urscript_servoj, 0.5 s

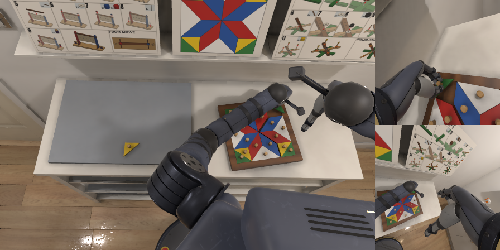R joints 116 6 -84 104 -99 98 -83, 433 86 465, 0 0 -100, 100 0 0, 96, tips 15 -12 123, 21 106 124, 4 106 125, -13 107 122, -28 104 102. L joints 33 12 -23 70 12 -62 17, 665 191 56, 0 0 -100, -100 2 0, 7, tips 15 -36 125, 23 -58 125, 6 -57 126, -10 -41 63, -21 -39 57. Torso joints 834. Base. Camera -24 141 1057, 33 25 -91, 65 -76 3
servoj([2.0253, 0.0961, -1.4599, 1.8132, -1.7348, 1.7047, -1.4463]) # right
rq_move(0) # right
set_thumb([0.015, -0.012, 0.123]) # right
set_index([0.021, 0.106, 0.124]) # right
set_middle([0.004, 0.106, 0.125]) # right
set_ring([-0.013, 0.107, 0.122]) # right
set_little([-0.028, 0.104, 0.102]) # right
servoj([0.5732, 0.2143, -0.3941, 1.2187, 0.2043, -1.0739, 0.3020]) # left
rq_move(238) # left
set_thumb([0.015, -0.036, 0.125]) # left
set_index([0.023, -0.058, 0.125]) # left
set_middle([0.006, -0.057, 0.126]) # left
set_ring([-0.010, -0.041, 0.063]) # left
set_little([-0.021, -0.039, 0.057]) # left
set_torso([0.834])
set_base([0.000, 0.000, 0.0000])

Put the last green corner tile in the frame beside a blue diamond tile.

servoj([0.5735, 0.2104, -0.3943, 1.2000, 0.2017, -1.0558, 0.3008]) # left
rq_move(255) # left
set_thumb([0.015, -0.040, 0.124]) # left
set_index([0.023, -0.057, 0.125]) # left
set_middle([0.006, -0.054, 0.125]) # left
set_base([0.000, 0.000, -0.0001])
